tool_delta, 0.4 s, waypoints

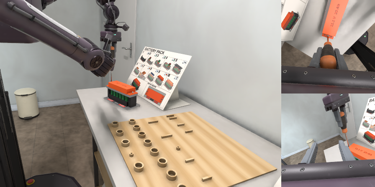R -173 137 794, -25 9 96, 94 26 22, 52. L -147 151 990, 0 100 0, -54 0 -84, 29. Base. Camera 389, 2 34 94, 100 -5 0

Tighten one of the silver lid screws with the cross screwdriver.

R500500500 L500501505500500493471 B500500500
